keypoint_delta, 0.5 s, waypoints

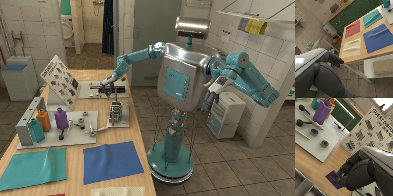R -224 624 1116, 0 100 0, -99 0 -11, 0, tips 16 38 124, 21 52 125, 3 51 125. L 317 408 690, 0 100 0, 71 0 70, 96, tips 15 12 123, 21 -106 124, 4 -106 125. Base. Camera 740, 4 49 87, 100 -8 0

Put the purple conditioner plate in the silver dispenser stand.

R583509429500500500500500500t500517494i499492495m501493497 L500500500500500500500500500 B500500500
